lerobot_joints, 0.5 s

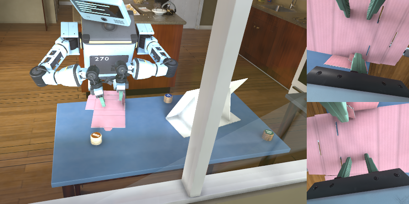R joints 96 34 -72 117 75 -87 -12, 435 -73 16, 0 26 -97, 100 0 0, 40. L joints 109 20 -83 110 79 -96 -10, 428 36 34, 0 1 -100, -99 15 0, 0. Torso joints 331. Base. Camera 1790 -167 882, -81 25 -53, 24 97 8
{"right_j1.pos": 96.3, "right_j2.pos": 34.3, "right_j3.pos": -72.3, "right_j4.pos": 117.1, "right_j5.pos": 75.2, "right_j6.pos": -86.9, "right_j7.pos": -12.0, "right_grip.pos": 36, "left_j1.pos": 109.3, "left_j2.pos": 20.4, "left_j3.pos": -83.4, "left_j4.pos": 110.3, "left_j5.pos": 79.4, "left_j6.pos": -96.4, "left_j7.pos": -9.8, "left_grip.pos": 0, "t1.pos": 331.3, "forward.pos": 0.0, "left.pos": 0.0, "turn_left.pos": 0.0}

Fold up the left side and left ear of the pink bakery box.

{"right_j1.pos": 95.9, "right_j2.pos": 34.3, "right_j3.pos": -72.5, "right_j4.pos": 117.0, "right_j5.pos": 75.0, "right_j6.pos": -86.5, "right_j7.pos": -12.2, "right_grip.pos": 36, "left_j1.pos": 108.8, "left_j2.pos": 20.4, "left_j3.pos": -82.9, "left_j4.pos": 111.5, "left_j5.pos": 79.3, "left_j6.pos": -95.7, "left_j7.pos": -9.0, "left_grip.pos": 0, "t1.pos": 331.1, "forward.pos": 0.0, "left.pos": 0.0, "turn_left.pos": 0.0}
